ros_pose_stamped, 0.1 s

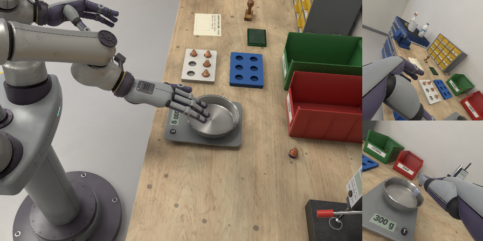R 559 -109 993, 33 1 -94, 93 -15 33, 26, tips 65 107 88, 32 145 120, 6 153 126, -21 154 113. L 351 113 1116, 88 -30 -38, -29 -95 9, 106, tips 17 12 136, 28 -115 137, 5 -116 138, -18 -116 134. Camera 614 -694 1674, -3 64 -77, 100 5 0
right_pose: {position: {x: 0.5593, y: -0.1088, z: 0.9927}, orientation: {x: 0.746, y: 0.644, z: 0.131, w: 0.105}}
right_gripper: {position: 0.0259}
right_thumb: {thumb_x: 0.0648, thumb_y: 0.1068, thumb_z: 0.0884}
right_index: {index_x: 0.0318, index_y: 0.1453, index_z: 0.1196}
right_middle: {middle_x: 0.0055, middle_y: 0.1532, middle_z: 0.1261}
right_ring: {ring_x: -0.0215, ring_y: 0.1536, ring_z: 0.1131}
left_pose: {position: {x: 0.3507, y: 0.1129, z: 1.1156}, orientation: {x: 0.824, y: -0.100, z: 0.545, w: 0.118}}
left_gripper: {position: 0.1056}
left_thumb: {thumb_x: 0.0165, thumb_y: 0.0121, thumb_z: 0.1358}
left_index: {index_x: 0.0284, index_y: -0.1149, index_z: 0.1373}
left_middle: {middle_x: 0.0055, middle_y: -0.1156, middle_z: 0.1378}
left_ring: {ring_x: -0.0176, ring_y: -0.1161, ring_z: 0.1338}

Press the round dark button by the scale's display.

right_pose: {position: {x: 0.5593, y: -0.1089, z: 0.9927}, orientation: {x: 0.746, y: 0.645, z: 0.131, w: 0.106}}
right_gripper: {position: 0.0000}
right_thumb: {thumb_x: 0.0388, thumb_y: 0.0638, thumb_z: 0.0965}
right_index: {index_x: 0.0228, index_y: 0.0583, index_z: 0.1396}
right_middle: {middle_x: 0.0055, middle_y: 0.0412, middle_z: 0.1081}
right_ring: {ring_x: -0.0115, ring_y: 0.0446, ring_z: 0.1131}
